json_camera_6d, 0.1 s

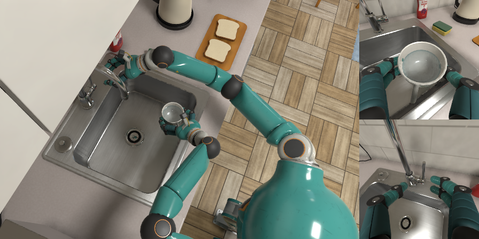R -258 -164 1061, -87 18 47, 5 -90 43, 46, tips 0 -32 146, 12 31 147, -12 31 147. L -27 -11 1096, -52 -43 74, 82 -49 29, 74, tips 0 51 145, 12 -40 147, -12 -41 147. Camera 1102, 8 -39 -92
{"right": {"position": [-0.258, -0.164, 1.061], "rotation": [-0.497, -0.394, -0.773, 0.049, -0.902, 0.429], "gripper": 0.046, "thumb": [0.000, -0.032, 0.146], "index": [0.012, 0.031, 0.147], "middle": [-0.012, 0.031, 0.147]}, "left": {"position": [-0.027, -0.011, 1.096], "rotation": [-0.239, -0.757, -0.608, 0.821, -0.492, 0.289], "gripper": 0.074, "thumb": [0.000, 0.051, 0.145], "index": [0.012, -0.040, 0.147], "middle": [-0.012, -0.041, 0.147]}}

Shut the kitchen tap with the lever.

{"right": {"position": [-0.217, -0.169, 1.039], "rotation": [-0.495, -0.403, -0.769, 0.046, -0.897, 0.440], "gripper": 0.047, "thumb": [0.000, -0.032, 0.146], "index": [0.012, 0.031, 0.146], "middle": [-0.012, 0.030, 0.146]}, "left": {"position": [0.017, -0.006, 1.095], "rotation": [-0.191, -0.782, -0.593, 0.875, -0.410, 0.259], "gripper": 0.059, "thumb": [0.000, 0.031, 0.144], "index": [0.012, -0.024, 0.145], "middle": [-0.012, -0.025, 0.145]}}
